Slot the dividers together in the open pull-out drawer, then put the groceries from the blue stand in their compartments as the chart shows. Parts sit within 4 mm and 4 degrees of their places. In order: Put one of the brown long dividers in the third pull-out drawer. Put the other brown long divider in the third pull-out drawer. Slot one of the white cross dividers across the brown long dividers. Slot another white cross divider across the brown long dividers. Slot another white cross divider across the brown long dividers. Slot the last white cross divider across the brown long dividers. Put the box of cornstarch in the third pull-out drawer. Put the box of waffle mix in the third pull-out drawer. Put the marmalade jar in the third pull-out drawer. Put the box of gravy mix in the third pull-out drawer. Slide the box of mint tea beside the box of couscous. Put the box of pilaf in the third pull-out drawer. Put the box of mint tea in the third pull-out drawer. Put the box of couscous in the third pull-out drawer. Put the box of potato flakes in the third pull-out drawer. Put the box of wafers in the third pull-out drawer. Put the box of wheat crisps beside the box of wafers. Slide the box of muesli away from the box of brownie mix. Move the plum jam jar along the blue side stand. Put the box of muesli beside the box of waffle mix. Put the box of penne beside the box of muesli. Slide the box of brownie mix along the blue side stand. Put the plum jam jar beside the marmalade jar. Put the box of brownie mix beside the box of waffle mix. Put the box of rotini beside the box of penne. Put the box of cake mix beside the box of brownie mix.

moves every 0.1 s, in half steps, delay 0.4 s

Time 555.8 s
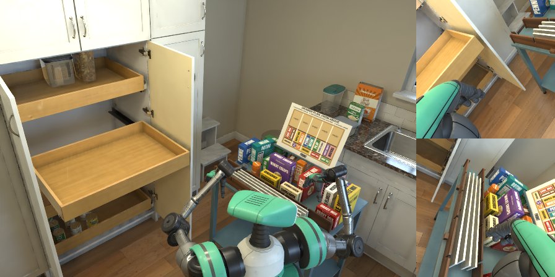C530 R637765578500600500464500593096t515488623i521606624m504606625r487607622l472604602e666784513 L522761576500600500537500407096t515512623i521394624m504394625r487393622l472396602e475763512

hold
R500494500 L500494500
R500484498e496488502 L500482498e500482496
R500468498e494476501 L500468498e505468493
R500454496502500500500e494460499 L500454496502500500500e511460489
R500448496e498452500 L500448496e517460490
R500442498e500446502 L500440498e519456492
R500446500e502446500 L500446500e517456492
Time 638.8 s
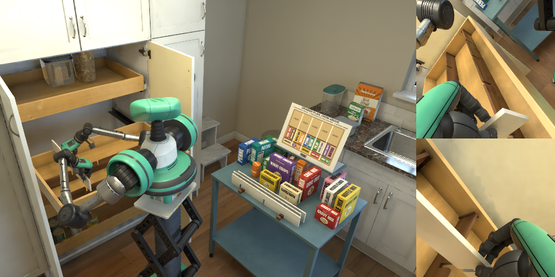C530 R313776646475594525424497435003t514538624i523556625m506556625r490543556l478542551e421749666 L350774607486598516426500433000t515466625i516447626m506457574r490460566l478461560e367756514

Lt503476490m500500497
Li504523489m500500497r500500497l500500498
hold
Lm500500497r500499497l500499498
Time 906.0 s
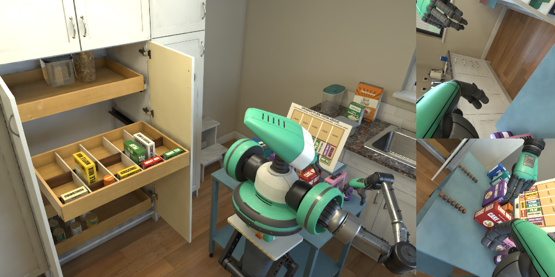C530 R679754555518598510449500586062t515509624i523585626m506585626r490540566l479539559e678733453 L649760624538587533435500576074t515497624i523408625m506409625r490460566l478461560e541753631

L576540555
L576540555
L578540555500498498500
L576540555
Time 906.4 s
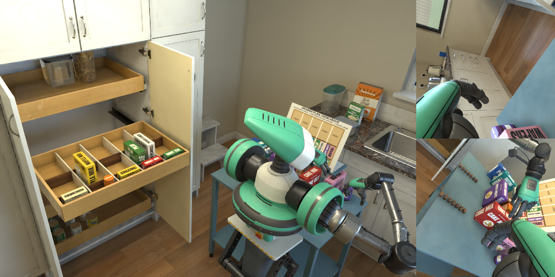C530 R679754555518598510449500586062t515509624i523585626m506585626r490540566l479539559e678733453 L665768635537587532435500576074t515497624i523408625m506409625r490460566l478461560e554754630

L572544553502498498500
L563546546502498498500
L541548529
L518542514
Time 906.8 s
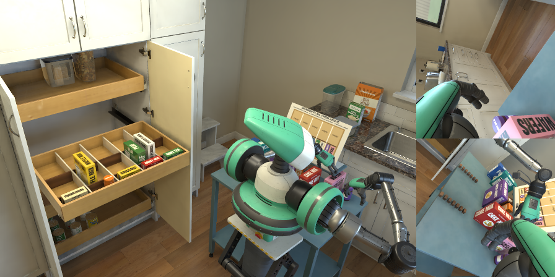C530 R679754555518598510449500586062t515509624i523585626m506585626r490540566l479539559e678733453 L681777645537587533434500575074t515497624i523408625m506409625r490460566l478461560e569751627

L503526506
L500508502
hold
L500500500
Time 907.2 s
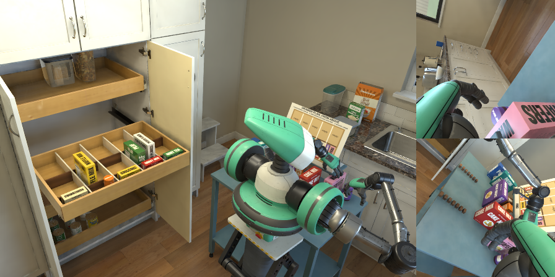C530 R679754555518598510449500586062t515509624i523585626m506585626r490540566l479539559e678733453 L692787653537587533433500575074t515497624i523408625m506409625r490460566l478461560e584745622

L500500500t500495500i500504500m500503500
L500500498t500493500i500506500m500505500
L502498496i500506500m500505500
Lt500498500i500501500m500501500
Lt501492500i500504500m500503500r500500499l500500499
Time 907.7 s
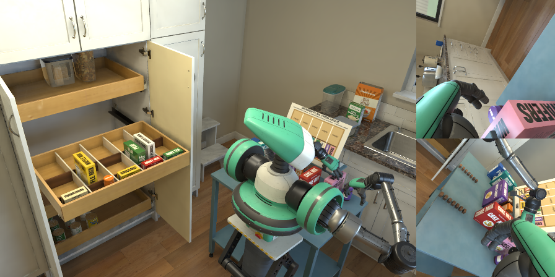C530 R679754555518598510449500586062t515509624i523585626m506585626r490540566l479539559e678733453 L692789653537586533433500574074t515497624i523408625m506409625r490460566l478461560e586745621

Lt500499500i500501500r500499500l501500500
Lt500501500
Lr500500501
hold
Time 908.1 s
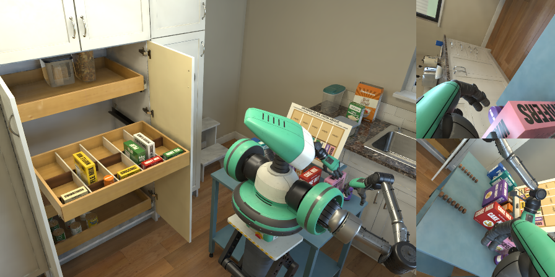C530 R679754555518598510449500586062t515509624i523585626m506585626r490540566l479539559e678733453 L693789653537586534433500574062t515491624i523414625m506413625r490460566l478461560e586745621

hold
L500500498
hold
hold
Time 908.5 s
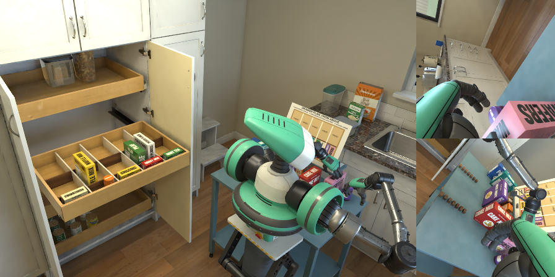C530 R679754555518598510449500586062t515509624i523585626m506585626r490540566l479539559e678733453 L693789653537586533433500574060t515491624i523416625m506416625r490460567l479461560e586745621

hold
L498520500498500502500
L496540500
L498550500
L500546502
L500542502
L498536500
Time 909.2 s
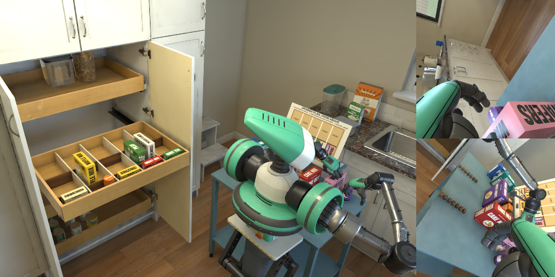C530 R679754555518598510449500586062t515509624i523585626m506585626r490540566l479539559e678733453 L693790653537587533433500574060t515491624i523415625m506416625r490460567l479461560e586745620

L498522500
hold
hold
hold
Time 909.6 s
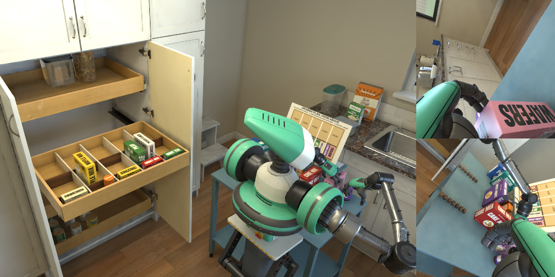C530 R679754555518598510449500586062t515509624i523585626m506585626r490540566l479539559e678733453 L692800653537587532433500575060t515491624i523415625m506416625r490460567l479461560e588746618

Lt500494500i500505500m500505500
hold
Li500505500m500505500
Lt500496500i501500500m500499500
Lt500492499i500504500m500504499r500500499
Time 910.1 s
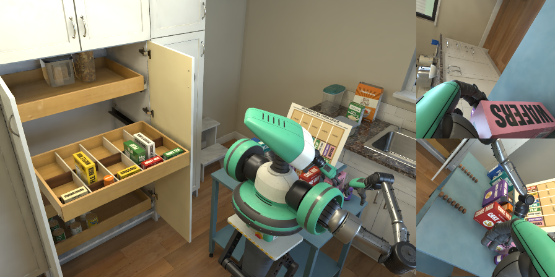C530 R679754555518598510449500586062t515509624i523585626m506585626r490540566l479539559e678733453 L692803653537587533433500574060t515490624i523416625m506416625r490460567l479461560e589746617

Lt502475495i499512499m500512497r500500497l500500498
Lt503461488i498521496m500520494
Lt504459486i498522495m500522493r500500497l500500497
Lt504458485i498524495m499523493r500500497
Lr500500497l501500498
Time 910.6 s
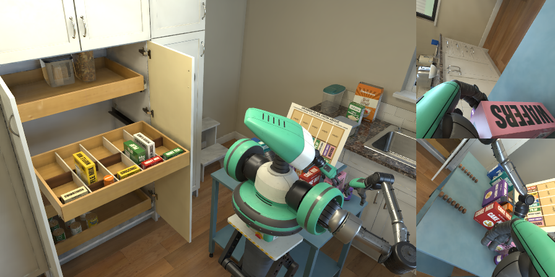C530 R679754555517598510449500586062t515509624i523585626m506585626r490540566l479539559e678733453 L692803653537587533433500574051t515485624i524419625m506419625r490460566l479461560e589746617

Lr500500497l501499498
Lr500500497l501499498
Ll500500498
Lr500499497l500500498
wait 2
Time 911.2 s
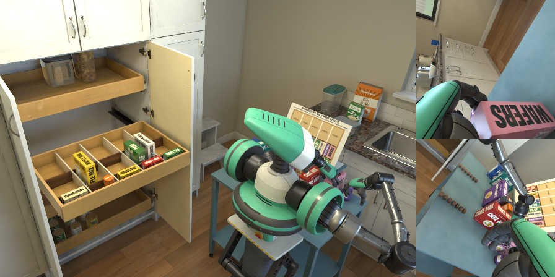C530 R679754555518598510449500586062t515509624i523585626m506585626r490540566l479539559e678733453 L692803653537587533433500574046t515483624i523421625m506421625r490460560l479460554e589746617

L496496496r500499499l500499499
L489494487
L481494476
L471496468r499499499l500499499
L468498464
L466498462
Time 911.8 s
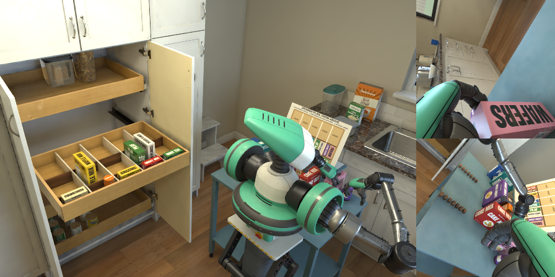C530 R679754555517598510449500586062t515509624i523585626m506585626r490540566l479539559e678733453 L692803652537587533433500574046t515483624i523421625m506421625r490459557l479459552e588747617

L468496460
L468498460
L468498460
L466500462
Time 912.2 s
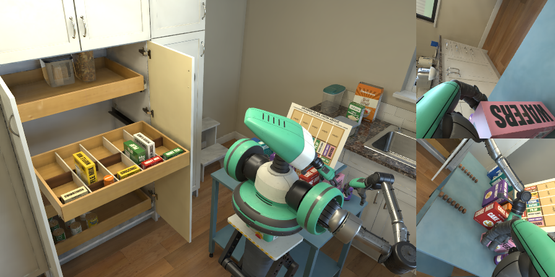C530 R679754555517598510449500586062t515509624i523585626m506585626r490540566l479539559e678733453 L687802647537587533433500574046t515483624i523421625m506421625r490458556l478458551e579755619

L466498462
L466498462
L470500464e461510504
L475504471
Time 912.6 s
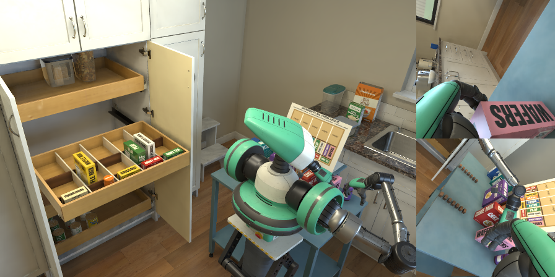C530 R679754555517598510449500586062t515509624i523585626m506585626r490540566l479539559e678733453 L680802639537587533433500574046t515483624i523421625m506421625r490458556l478458551e568761619

L484504482
L493500491
hold
hold
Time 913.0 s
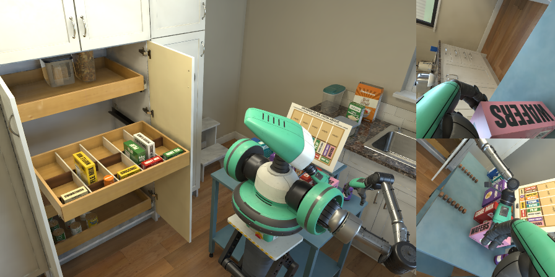C530 R679754555517598510449500586062t515509624i523585626m506585626r490540566l479539559e678733453 L673802632537587533433500574046t515483624i523421625m506421625r490458556l478458551e560764620

hold
Lt502477495i499512498m500511497
Lt500499500i500501500m500501500
Lt500501500i500499500m500499500
Lt500501500i500498500m500498500
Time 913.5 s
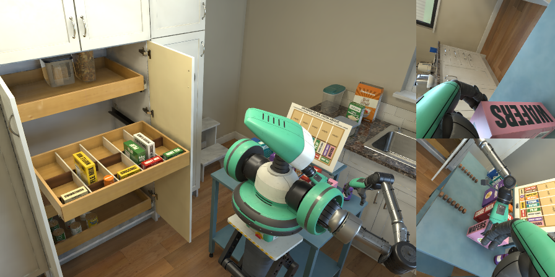C530 R679754555517598510449500586062t515509624i523585626m506585626r490540566l479539559e678733453 L671803629537587533433500574047t515483624i523421625m506421625r490458556l478458551e557765620

Lt500500499i500498500m500498500
Lt500501500i500498500m500498500
Lt500509500i500492500m500492500r500500503l501502502
Lt500513500i500491500m500491500r500501504l500501503
Lt500508500i500494500m500494500r501503505l501502506
Lt500502500i500499500m500499500r500501505l500501504
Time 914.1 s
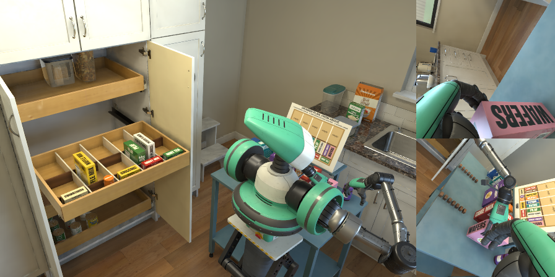C530 R679754555518598510449500586062t515509624i523585626m506585626r490540566l479539559e678733453 L671803629537587533433500574053t515486624i523419625m506419625r490458556l478458551e557765620

Lt500498500i500502500m500502500r500500504
Lr500499503l500500502
Li500501500r500500502
Lr500500502
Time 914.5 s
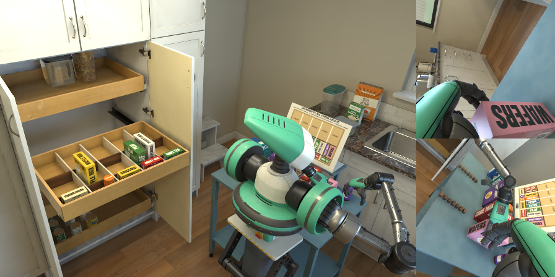C530 R679754555518598510449500586062t515509624i523585626m506585626r490540566l479539559e678733453 L671803629537587533433500574072t515497624i524410625m506410625r490459560l478460554e557765620

Ll500500501
hold
L500490500
L500470500
L500444500l501501501
L498424500
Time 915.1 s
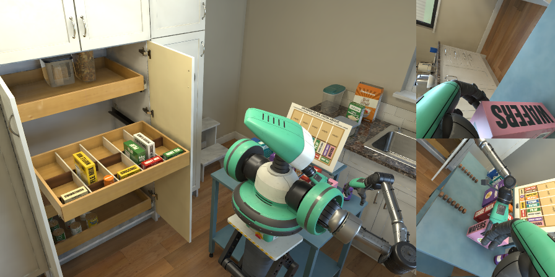C530 R679754555518598510449500586062t515509624i523585626m506585626r490540566l479539559e678733453 L671803629537587533433500574068t515495624i523412625m506412625r490460566l478460558e557765620

L490412497
L475408489
L456412483
L439422475
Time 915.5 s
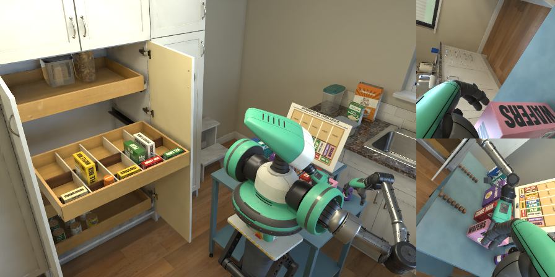C530 R679754555517598510449500586062t515509624i523585626m506585626r490540566l479539559e678733453 L671797629537587533433500574068t515495624i523412625m506412625r490460566l478461559e557763621

L427430469
L423432469
L425434469500502500500
L427434469
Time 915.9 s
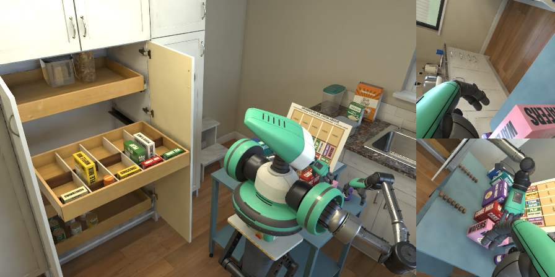C530 R679754555517598510449500586062t515509624i523585626m506585626r490540566l479539559e678733453 L667779627537587533433500574068t515495624i523412625m506412625r490460566l479461560e555759625

L435442474
L448456480
L467472486
hold
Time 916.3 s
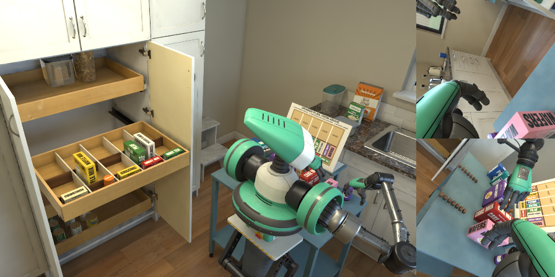C530 R679754555517598510449500586062t515509624i523585626m506585626r490540566l479539559e678733453 L651765622538586533433500574068t515495624i523412625m506412625r490460566l479461560e543756629

hold
hold
L500500500
L502502502t500498500i500501500
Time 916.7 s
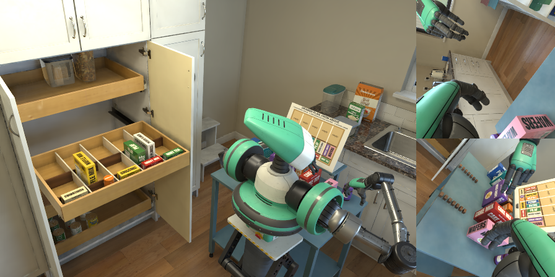C530 R679754555517598510449500586062t515509624i523585626m506585626r490540566l479539559e678733453 L640755617538586533433500575068t515495624i523412625m506412625r490460566l479461560e536752631

L521512512t500499500
L545526525t500499500
L568538538
L581546544
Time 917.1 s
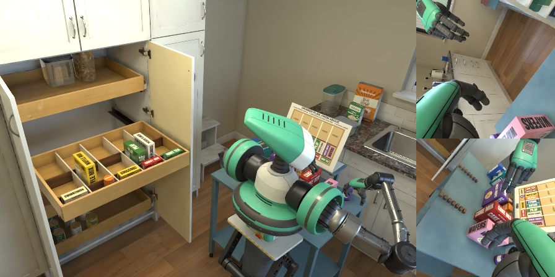C530 R679754555517598510449500586062t515509624i523585626m506585626r490540566l479539559e678733453 L640755617537587533433500575068t515495624i523412625m506412625r490460566l479461560e536752631

L587550546
L587550548
L587550548502498498500
L585552548
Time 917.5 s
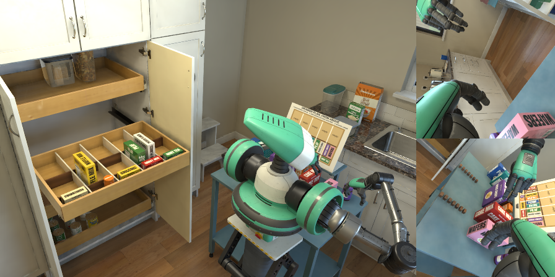C530 R679754555518598510449500586062t515509624i523585626m506585626r490540566l479539559e678733453 L648760622537587533433500575067t515494624i523413625m506412625r490460566l479461560e542754630

L583554546
L574556541
L549554528
L524550515
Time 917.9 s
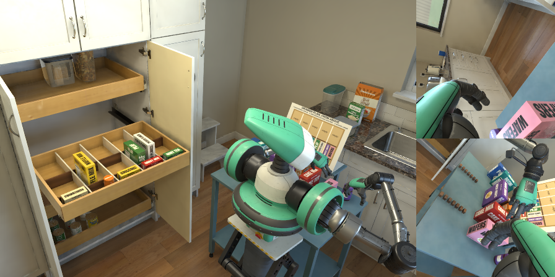C530 R679754555518598510449500586062t515509624i523585626m506585626r490540566l479539559e678733453 L666770631537587533433500575067t515494624i523413625m506412625r490460566l479461560e556755628

L507530505
L500512500
hold
hold
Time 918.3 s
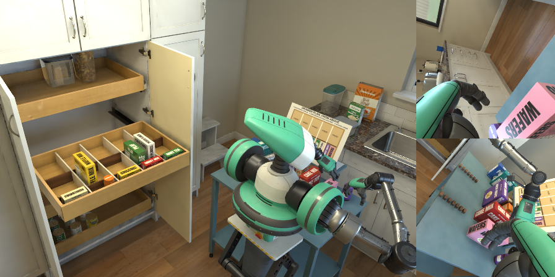C530 R679754555518598510449500586062t515509624i523585626m506585626r490540566l479539559e678733453 L681781639537587533433500575067t515494624i523413625m506412625r490460566l479461560e569754625

L500524498
L500550498
L498564498
L498556500
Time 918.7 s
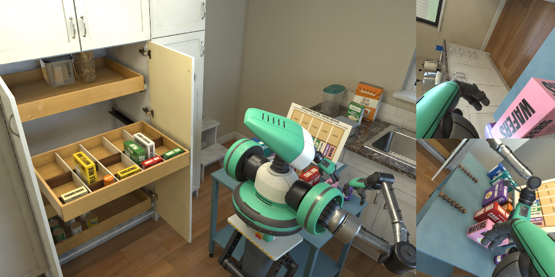C530 R679754555518598510449500586062t515509624i523585626m506585626r490540566l479539559e678733453 L682785639537587534433500574067t515494624i523413625m506412625r490460566l479461560e570755624

L498552500
L500544498500502498500
L500528498
hold
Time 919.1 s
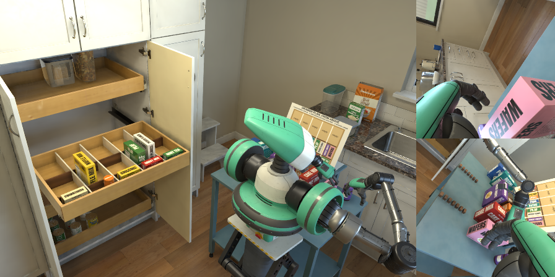C530 R679754555517598510449500586062t515509624i523585626m506585626r490540566l479539559e678733453 L682793639537587533433500574067t515494624i523413625m506412625r490460566l479461560e570758622

hold
hold
Lt500494500i500505500m501505500
hold
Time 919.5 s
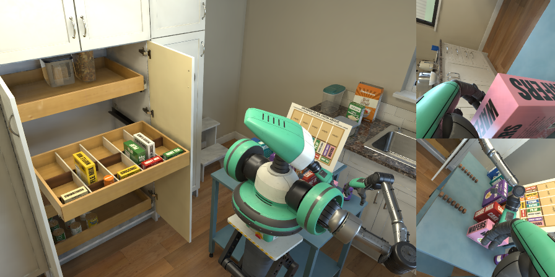C530 R679754555518598510449500586062t515509624i523585626m506585626r490540566l479539559e678733453 L682803639538586533434501575067t515494624i523413625m506412625r490460566l479461560e570760620

Lt500495500i500505500m500505500
Lt500496500i500505500m500505500
Lt500496500i500505500m500505500
Lt500496500i501500500m500505500
Lt499500500i500501500m499500500
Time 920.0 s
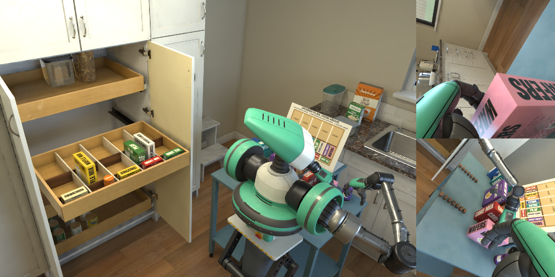C530 R679754555518598510449500586062t515509624i523585626m506585626r490540566l479539559e678733453 L682803639538586533434501575058t515489624i523417625m507416625r490460566l479461560e569760620

Lt501484498i499508499m500507498r500500499l500499499
Lt502468493i498517498m500515496r500500497l500500497
Lt504457486i498522496m500521494l501500497
Lm499521494r500500497l501500497
Lt504457485i498524494m499523493r500500497l501499497
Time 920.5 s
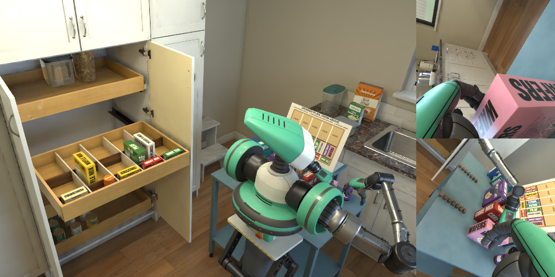C530 R679754555518598510449500586062t515509624i523585626m506585626r490540566l479539559e678733453 L682802639538586533434501575052t515487624i524420625m506420625r490460566l479461560e570760620

Lt504458485
Lr500500497l500500498
Ll500500498
Lr500499497l500500498
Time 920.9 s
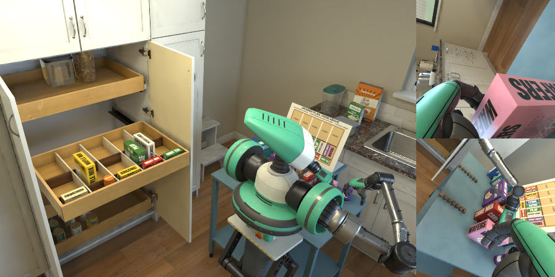C530 R679754555517598510449500586062t515509624i523585626m506585626r490540566l479539559e678733453 L682803639538586533434500575047t515483624i523421625m506421625r490460562l479461556e570760620

hold
Lr500499498l500499499
L500488500
L500466500
L500436500i498523495r499499499l500499499
L500412500
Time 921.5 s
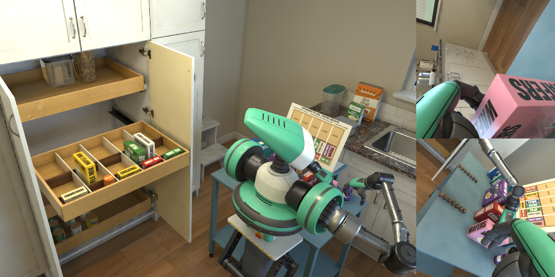C530 R679754555518598510449500586062t515509624i523585626m506585626r490540566l479539559e678733453 L682802639538586533434500575046t515483624i523422625m506422625r490459558l479460552e569760620

L500398498
L500394500
L500394500
L500394500
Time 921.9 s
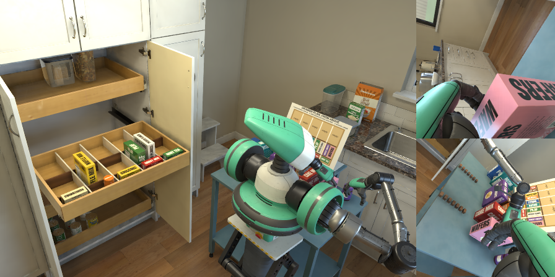C530 R679754555517598510449500586062t515509624i523585626m506585626r490540566l479539559e678733453 L682794639538586533434500575046t515483624i523422625m506422625r490458557l478459551e569759621

L494394499498496500500
L482396498498492500500
L458412499500482500500
L434438498500472500500
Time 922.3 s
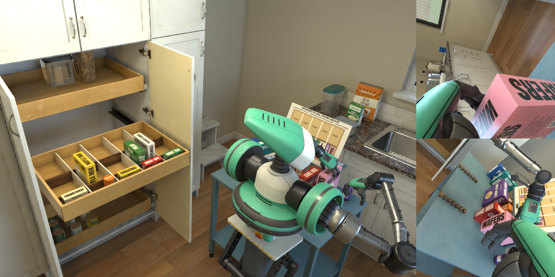C530 R679754555517598510449500586062t515509624i523585626m506585626r490540566l479539559e678733453 L682773639538586533434500575046t515483624i523422625m506422625r490458556l478458551e571753625

L415464500500464502500
L409478499500462502500
L409484499500460500500
L409486499500460500500
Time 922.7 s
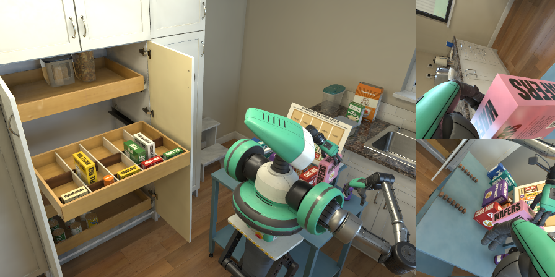C530 R679754555517598510449500586062t515509624i523585626m506585626r490540566l479539559e678733453 L676754639535586537427501569046t515483624i523422625m506422625r490458556l478458551e570747629

L411486500500462502500
L413486500500462502500
L423488501500466502500
L439490501500472502500
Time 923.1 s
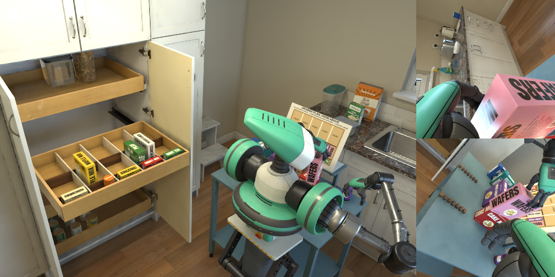C530 R679754555517598510449500586062t515509624i523585626m506585626r490540566l479539559e678733453 L657750640524586545411501546046t515483624i523422625m506422625r490458556l478458551e556749633

L462494500500482502500
L482498500
hold
hold
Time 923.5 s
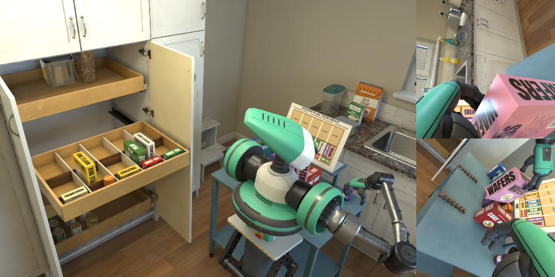C530 R679754555517598510449500586062t515509624i523585626m506585626r490540566l479539559e678733453 L640747640512586549403501523046t515483624i523422625m506422625r490458556l478458551e542749634

hold
B500501502
B500505509
B501511519
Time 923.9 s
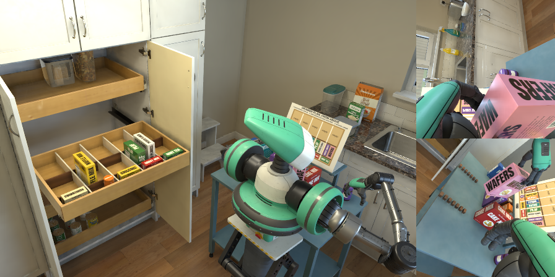C530 R679754555517598510449500586062t515509624i523585626m506585626r490540566l479539559e678733453 L637747641509586550402500517046t515483624i523422625m506422625r490458556l478458551e539748634

B501517530
B501522540
B501528550
B501532558
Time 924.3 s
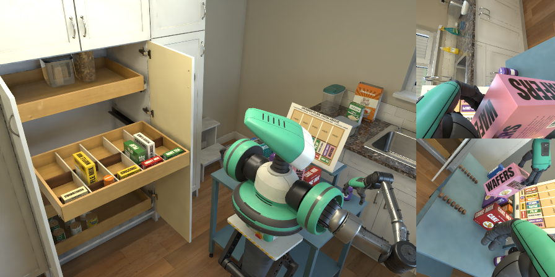C530 R677754559517598511447500585062t515509624i523585626m506585626r490540566l479539559e678733457 L633747643507586550401499515046t515483624i523422625m506422625r490458556l478458551e535748635

Lt502457484i499523495r500499499 B501536566
B501540572
B501543578
B500545582
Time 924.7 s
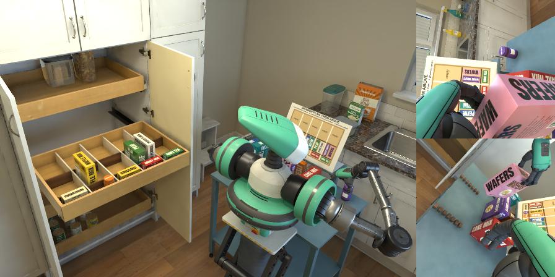C530 R667754578516598513438500578062t515509624i523585626m506585626r490540566l479539559e680733473 L614747656501586550400500504046t515483624i523422625m506422625r490458556l478458551e521748636

L496498500500500498500 B500547584
B500548585
Lt505457484 B500547585
B500546583
